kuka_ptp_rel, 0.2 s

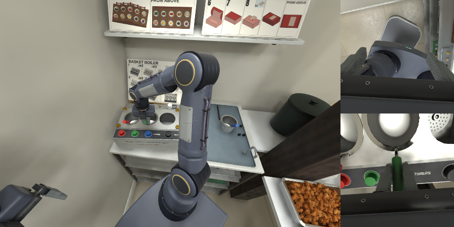R joints 1 19 -5 106 -23 54 56, 428 -285 200, 1 -1 -100, -76 -66 0, 18. L joints -42 -12 -4 113 -16 91 60, 251 157 383, 0 0 -100, 34 -94 0, 110. Torso joints 594. Base. Head -47 48. Camera 26 -58 767, 46 -49 -74, -73 -68 0

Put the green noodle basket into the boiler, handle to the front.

R: PTP_REL {A1 0.06, A2 0.01, A3 0.02, A4 -0.03, A5 0.10, A6 0.04, A7 -0.11}
R: GRIP(44.2)
